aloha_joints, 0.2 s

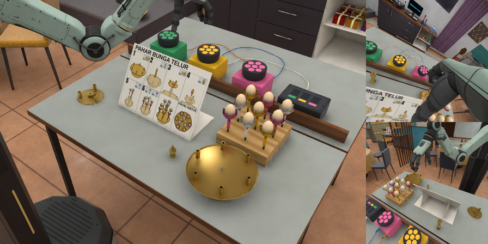R joints 47 46 94 15 -106 -16, 589 -442 461, -1 0 -100, 92 -38 -1, 115, tips 19 -13 148, 27 125 149, 5 126 150, -16 126 145. Torso joints 791. Base. Camera -494 -1064 1060, 65 39 -66, 51 -86 0
[0.816, 0.809, 1.642, 0.257, -1.845, -0.275, 1.00, 0.019, -0.013, 0.148, 0.027, 0.125, 0.149, 0.005, 0.126, 0.150, -0.016, 0.126, 0.145, 0.791, 0.000, 0.000, 0.000]

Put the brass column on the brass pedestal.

[0.765, 0.828, 1.607, 0.244, -1.819, -0.272, 1.00, 0.019, -0.013, 0.148, 0.027, 0.125, 0.149, 0.005, 0.126, 0.150, -0.016, 0.126, 0.145, 0.791, 0.000, 0.000, 0.000]
